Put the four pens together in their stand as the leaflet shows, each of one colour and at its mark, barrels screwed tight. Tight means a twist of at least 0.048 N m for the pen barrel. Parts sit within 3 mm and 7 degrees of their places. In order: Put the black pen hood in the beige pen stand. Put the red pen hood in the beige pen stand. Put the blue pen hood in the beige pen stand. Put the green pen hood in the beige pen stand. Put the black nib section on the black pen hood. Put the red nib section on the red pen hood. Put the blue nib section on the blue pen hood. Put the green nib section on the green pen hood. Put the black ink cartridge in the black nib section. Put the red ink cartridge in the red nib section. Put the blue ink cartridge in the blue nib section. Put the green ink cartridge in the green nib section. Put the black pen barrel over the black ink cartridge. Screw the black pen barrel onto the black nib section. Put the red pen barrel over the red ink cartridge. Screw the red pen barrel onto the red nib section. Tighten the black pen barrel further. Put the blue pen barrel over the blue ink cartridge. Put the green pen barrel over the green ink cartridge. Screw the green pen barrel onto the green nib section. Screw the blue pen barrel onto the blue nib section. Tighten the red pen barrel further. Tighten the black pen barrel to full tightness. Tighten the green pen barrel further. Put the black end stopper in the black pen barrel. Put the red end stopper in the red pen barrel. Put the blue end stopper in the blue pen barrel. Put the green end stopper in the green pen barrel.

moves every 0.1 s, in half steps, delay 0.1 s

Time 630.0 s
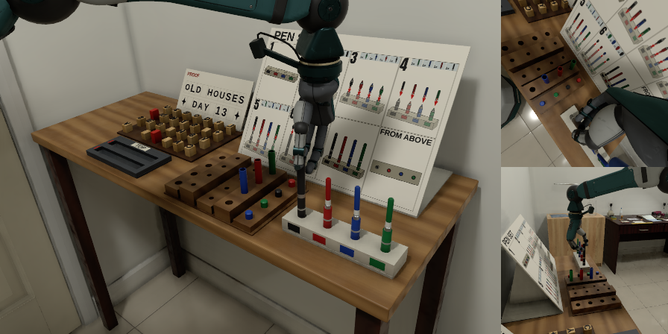C529 R517580400475580446534560572013t516531624i524559625m506560625e438506387

R488500499501478493500
R483500497503492488500
R480498496504498485500
R483500497502500486500
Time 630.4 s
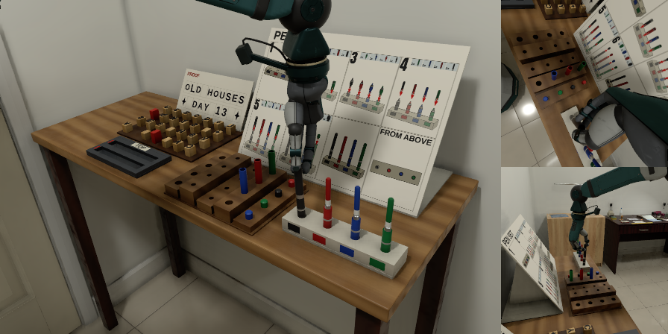C529 R515580400489582444529556577013t515531624i524559626m506559626e433496387

R485502496504500489500
R485502496503502492500
hold
hold
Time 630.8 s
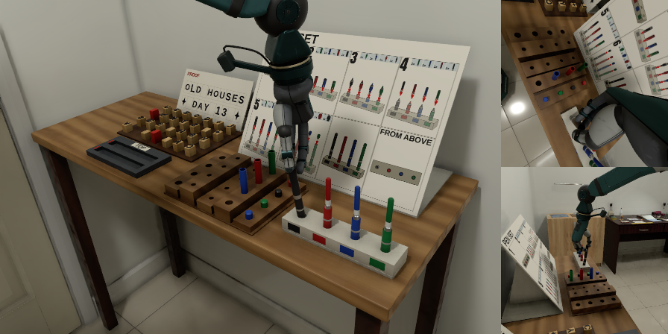C529 R513580400495584445533553578013t515531624i524559626m506559626e429490386

hold
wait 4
R496502495500500500500
R494502496501500497500
R493502495501502497500
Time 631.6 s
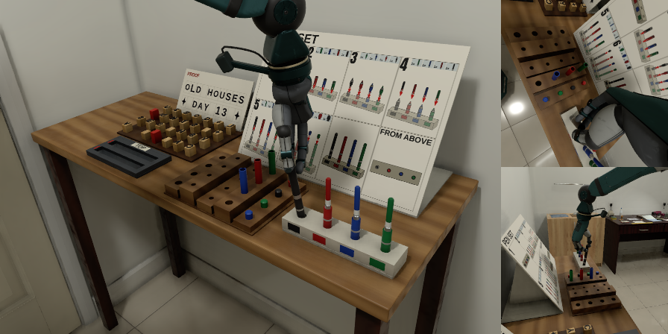C529 R513580400496584446533553578012t515531624i524559626m506559625e428489386

R493502495501502497500
hold
hold
hold
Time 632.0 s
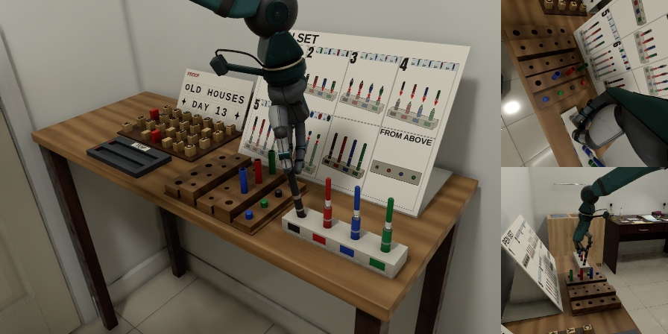C529 R512580399498584446534551579012t515532624i524559626m506559626e427487386

hold
hold
R499502494504516503500
R499500494505532502500
R501500493506540504500
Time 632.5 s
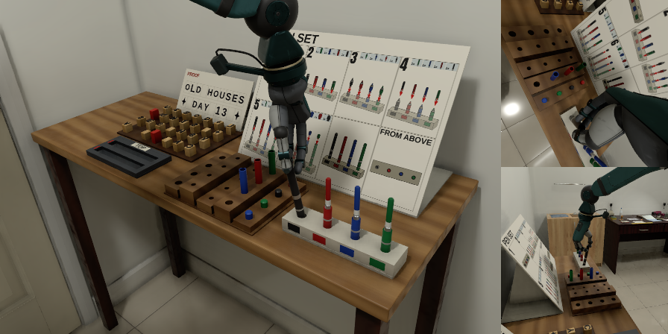C529 R512580399494585447540550577013t515531624i524558626m506560626e427487386

R502502495506542504500
R502502495506542504500
R501502493506542504500
R500502491506542504500t503511497m500493497
